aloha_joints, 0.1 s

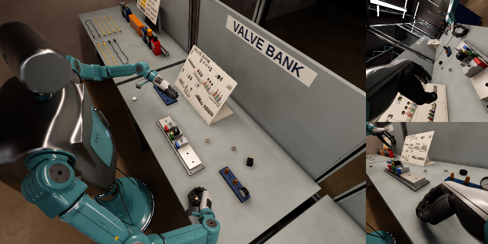R joints 40 40 -48 53 116 -66 -43, 454 -247 24, -41 53 -74, 79 62 0, 22, tips 16 29 124, 24 66 126, 6 66 125. L joints 6 48 -7 111 80 -42 -53, 480 259 173, 50 -19 -84, -45 78 -44, 35, tips 15 -22 124, 24 -71 125, 7 -72 126. Torso joints 409. Base. Camera 328 -525 977, 16 59 -79, 97 -26 0
[0.109, 0.837, -0.119, 1.944, 1.398, -0.732, -0.923, 0.36, 0.015, -0.022, 0.124, 0.024, -0.071, 0.125, 0.007, -0.072, 0.126, 0.701, 0.691, -0.838, 0.917, 2.017, -1.160, -0.752, 0.23, 0.016, 0.029, 0.124, 0.024, 0.066, 0.126, 0.006, 0.066, 0.125, 0.409, 0.000, 0.000, 0.000]

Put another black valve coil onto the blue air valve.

[0.109, 0.837, -0.120, 1.943, 1.398, -0.732, -0.924, 0.36, 0.015, -0.022, 0.124, 0.024, -0.071, 0.125, 0.007, -0.072, 0.126, 0.765, 0.727, -1.009, 0.914, 2.162, -1.103, -0.791, 0.08, 0.017, 0.052, 0.116, 0.023, 0.055, 0.122, 0.006, 0.054, 0.120, 0.409, 0.000, 0.000, 0.000]
